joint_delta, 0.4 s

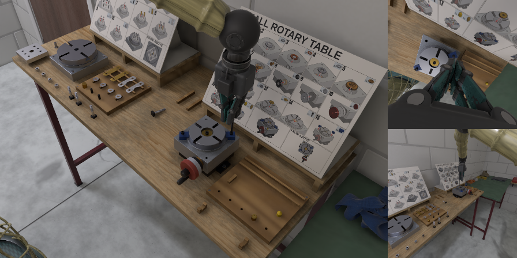R joints 121 -6 -57 89 -124 65 -70, 740 -591 1039, 0 0 -100, 8 -100 0, 4. Torso joints 656. Base. Camera 181 -946 1650, 53 45 -71, 65 -76 0

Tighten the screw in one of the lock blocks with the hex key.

R486489482500517516612496
